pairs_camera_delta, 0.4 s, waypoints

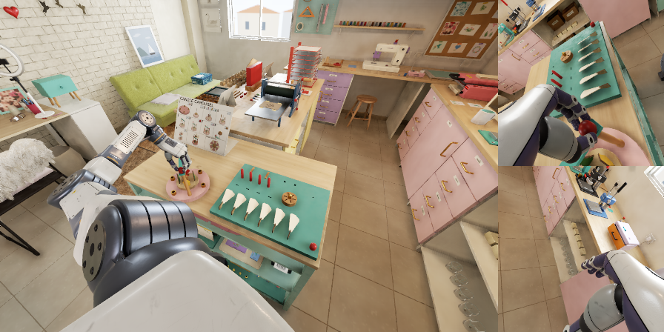R 446 152 277, 0 74 67, 93 -25 28, 96, tips 15 -12 123, 21 106 124, 4 106 125, -13 107 122, -28 104 102. L -290 9 767, 0 75 67, -99 -10 12, 14, tips 22 -32 124, 24 -64 126, 6 -59 124, -10 -41 57, -22 -41 52. Head 51 42. Camera 720, 0 -74 -67

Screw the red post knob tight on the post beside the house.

R: position x=+0 y=+1 z=-1 rotation rx=+0.1 ry=+0.0 rz=+0.0 | L: position x=+0 y=+0 z=-2 rotation rx=+0.2 ry=-1.5 rz=-1.2 grip=-14 thumb thumb_x=-4 thumb_y=-12 thumb_z=-4 index index_x=-1 index_y=+7 index_z=-2 middle middle_x=+0 middle_y=+4 middle_z=-2 ring ring_x=+0 ring_y=+0 ring_z=-1 little little_x=+0 little_y=+0 little_z=+0
